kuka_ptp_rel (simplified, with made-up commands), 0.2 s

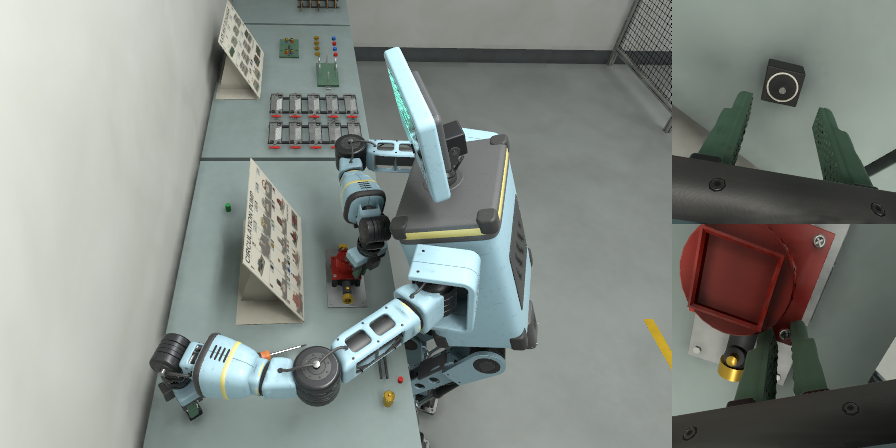R joints 110 -3 -94 120 -101 97 161, 272 54 69, 15 -7 -99, -60 -80 -3, 13. L joints 104 60 -79 57 85 -89 52, 550 573 64, -1 0 -100, -82 57 1, 50. Torso joints 428. Base. Camera 88 1047 1260, 18 -69 -70, -95 -30 4

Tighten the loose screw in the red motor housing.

R: PTP_REL {A1 1.45, A2 -0.43, A3 -0.91, A4 0.07, A5 0.56, A6 -1.33, A7 -22.11}
R: GRIP(22.6)
L: PTP_REL {A1 0.00, A2 -0.06, A3 0.00, A4 -0.11, A5 0.00, A6 0.01, A7 -0.05}
